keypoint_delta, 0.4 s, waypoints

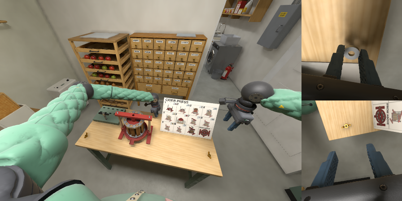R 408 449 311, 0 100 0, 17 0 99, 50. L 54 761 633, 16 99 -7, 40 0 91, 25. Camera 800, 0 67 74, 100 0 0

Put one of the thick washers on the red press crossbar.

R500500500 L484369460490501476510501522
